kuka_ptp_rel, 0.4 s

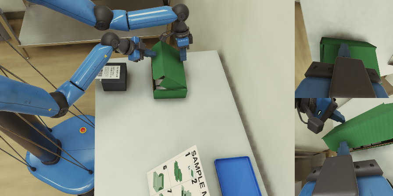R joints -46 18 93 -27 -66 58, 572 151 1025, 77 18 -61, -5 -94 -34, 0. L joints 0 47 50 15 -88 -1, 722 158 979, 15 -27 -95, -4 -96 26, 0. Torso joints 747. Base. Camera 482 -560 1827, 5 51 -86, 100 -9 0

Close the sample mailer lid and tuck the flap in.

R: PTP_REL {A1 -0.52, A2 -0.19, A3 -0.90, A4 -2.29, A5 1.22, A6 0.89}
R: GRIP(0.1)
L: PTP_REL {A1 -0.10, A2 -0.04, A3 0.10, A4 -0.25, A5 -0.02, A6 0.08}
